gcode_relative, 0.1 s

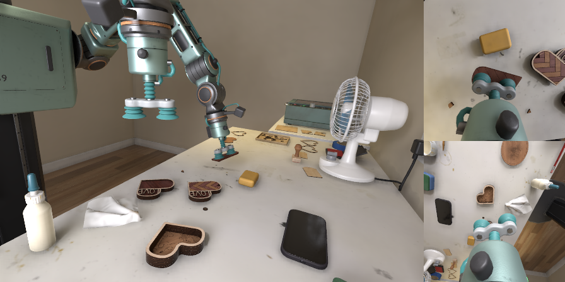R 627 -96 225, 1 5 -100, -88 -47 -4, 40. L 625 250 58, 33 -1 -94, -46 -87 -16, 0. Camera 837 -352 288, -38 88 -28, 91 42 7

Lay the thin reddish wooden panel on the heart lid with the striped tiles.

T2 G91 G1 X-1.0 Y-22.5 Z3.8 A0.6 B-0.1 C-3.2 S0.0
